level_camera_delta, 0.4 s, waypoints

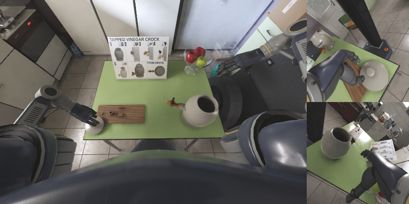R 424 430 371, 0 100 0, -100 0 -7, 96, tips 15 -29 113, 21 123 113, 4 124 114, -12 124 111, -29 119 90. L -367 596 166, 1 100 1, -89 1 45, 47, tips 15 -16 124, 24 -78 125, 7 -78 125, -10 -40 66, -21 -40 60. Base. Camera 692, 0 90 44, 100 0 0

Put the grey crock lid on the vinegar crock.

R500500500t500500500i500500500m500500500r500500500l500501499 L476509494499500501501t500502500i500500500m500500500r500500500l500500500 B500500500
